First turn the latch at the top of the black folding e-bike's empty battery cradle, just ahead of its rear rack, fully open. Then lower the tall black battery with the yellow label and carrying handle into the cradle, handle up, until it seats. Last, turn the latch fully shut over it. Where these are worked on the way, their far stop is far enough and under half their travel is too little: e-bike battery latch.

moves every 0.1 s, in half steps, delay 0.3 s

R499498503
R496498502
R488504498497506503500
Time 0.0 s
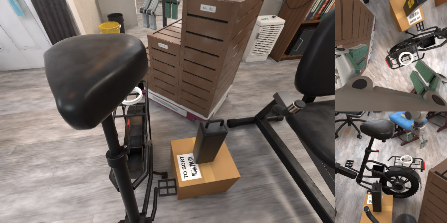C548 R495546400500600501441501419112

R473514494492514508500
R458526488488524512500
R444536481482532514500
R434544474475540517500
R430548465467546514500
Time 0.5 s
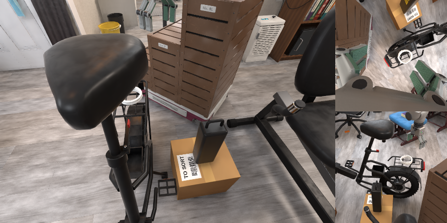C548 R491548399497600498436496423112

R438548457458548509500
R443546455451548504500
R458544453446548495500
R472538451444546487500
R488532453445542478500
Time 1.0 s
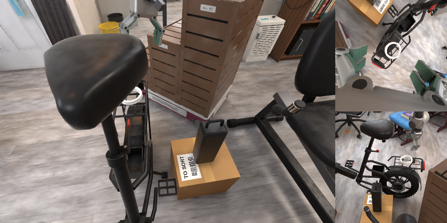C548 R476561389483596476414474457112

R501524458447536473500
R507518466450530469500
R513510475459524470500
R512506482467518475500
R510500489478510484500
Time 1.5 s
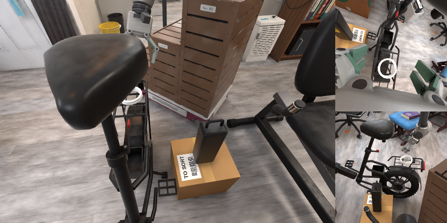C548 R472570377483581444402482503112

R505498496488504492500
hold
hold
R501496502500500500500
hold
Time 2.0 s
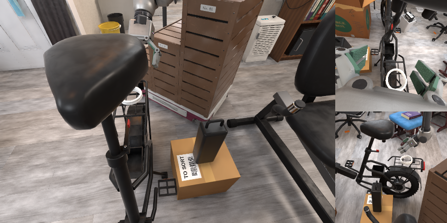C548 R474572374488571430401500517112

R500498500500500500460
R498502494496500502460
R495506483492500501460
R489512465486500502500
R486518447480500504460
R482528429474500505460
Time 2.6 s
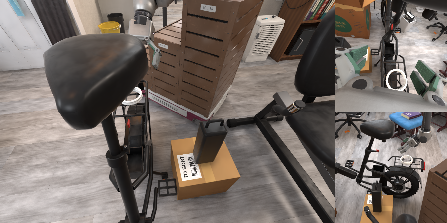C548 R474572373488570430401500517112

R479534416468500507460
R477538406464500507460
R477536407464500507460
R479530417470500506460
R482520429480500504500
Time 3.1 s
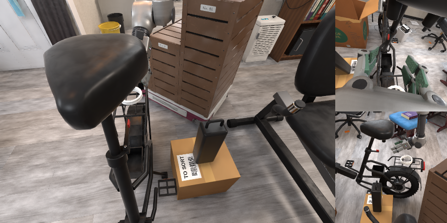C548 R470579358486556418401500517064

R485512435488502503500
R487508436
R491506443
R495504454
R510502472
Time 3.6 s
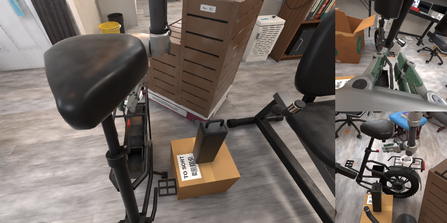C548 R466586336485537408401500516020

R527498486500502500500
R544496496500506500500
R553496497500510500500
R560498492500512500500
R558498484500514500500
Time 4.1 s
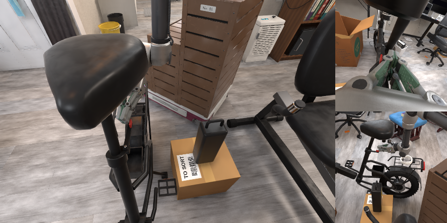C548 R467588326484536408401500517000

R555496472500514500500
R549496461500514500500
R541496454500514500500
R535496450497514499500
R529496451499514498500
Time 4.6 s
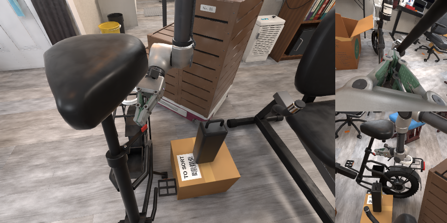C548 R481588323474536410404500527000

R521496454500512500500
R515494463500508500500
R508496473500506500500
R505496481500504500500
R504496485500504500500
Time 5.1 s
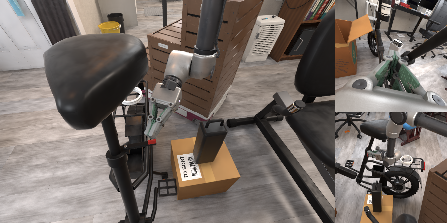C548 R490588311464536414408500538000

hold
hold
hold
R502494504
R505492515
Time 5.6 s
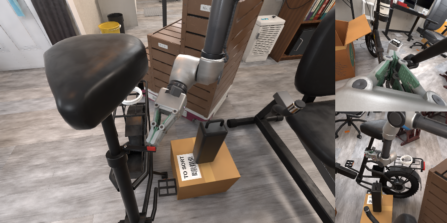C548 R491588306461536415409500542000

R510490533
R518490547499502498500
R536488552504512494500
R550488550507520491540
R565486548510526487540
R570488546511530484540
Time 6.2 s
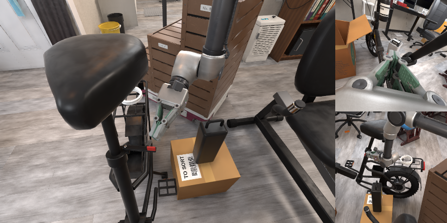C548 R493587312461536416409500542000

R574486546511534484540
R574488546511534484540
R574488544512534482540
R574494544512534482540
R575500537513534484540
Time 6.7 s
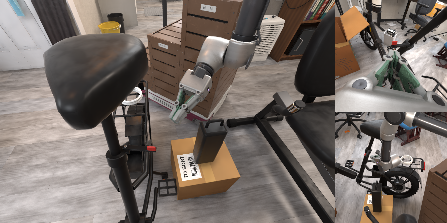C548 R509585325448548429421505562006

R576512530513532484540
R577524521512532482530
R577532517512532482500
R577536512512534482500
R577538512512532482500
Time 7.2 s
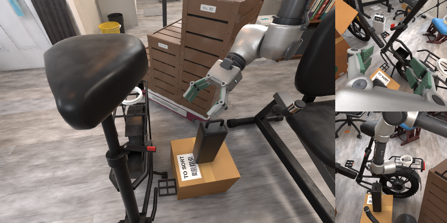C548 R527585335437561452443507582097

R576538510511530480500
R570534511512528482500
R559528510509524485500
R547522508507520486500
R532514504504514489500
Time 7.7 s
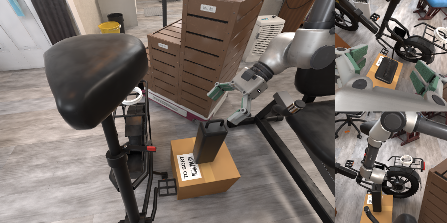C548 R546594339436573477470504595112

R520508502503508492500
hold
hold
hold
hold
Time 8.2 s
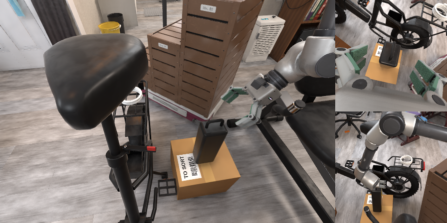C548 R557600341440579491485500599111

hold
R499494503
hold
hold
hold
R496502502
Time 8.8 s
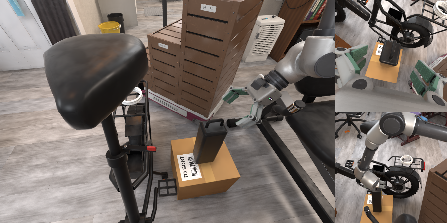C548 R557600341441580491485500599112

R492510501
R483526501
R478538499
R469550498500498500500
R466554497
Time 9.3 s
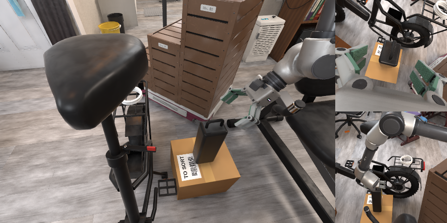C548 R556601341441580491485500599112

R470552500
R476542500498498501500
R480534500
R485530500
R485528500
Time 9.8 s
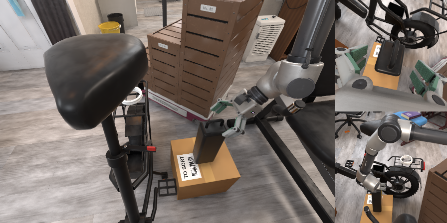C548 R549615340441580491485499599112

R485526500
R487522499
R491514500
hold
hold
